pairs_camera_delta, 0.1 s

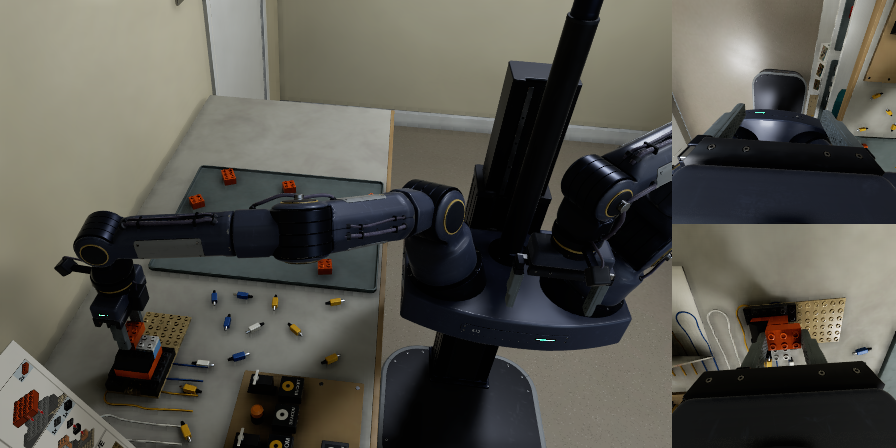R -374 195 1017, -3 77 64, 11 -63 77, 47. L 336 123 878, -4 77 64, -99 -11 7, 110. Base. Camera 906, 4 -77 -64

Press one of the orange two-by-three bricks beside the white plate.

R: position x=+0 y=+6 z=+5 rotation rx=+0.0 ry=+0.1 rz=+0.0 grip=-10 | L: position x=+0 y=+0 z=+0 rotation rx=-0.1 ry=+0.0 rz=+0.0 | base forward=+0 left=+0 turn_left=+0.0
